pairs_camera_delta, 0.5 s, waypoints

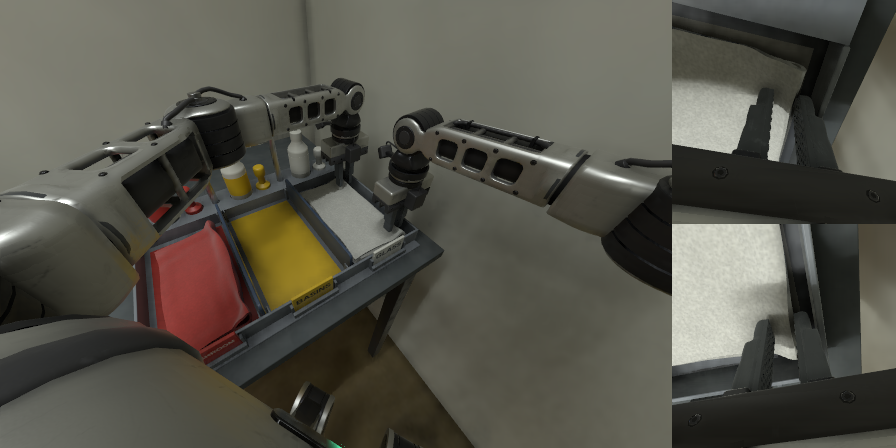R 129 -2 512, -1 69 72, 84 -39 38, 18. L 22 -122 627, 0 69 72, 84 -39 38, 19. Base. Head 25 46. Camera 1222, 0 -70 -72

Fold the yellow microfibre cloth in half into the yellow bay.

R: position x=+0 y=-32 z=-35 rotation rx=+0.0 ry=-0.1 rz=-0.1 grip=+9 | L: position x=+0 y=-32 z=-36 rotation rx=+0.0 ry=+0.0 rz=+0.0 grip=+9 | base forward=+0 left=+0 turn_left=+0.0
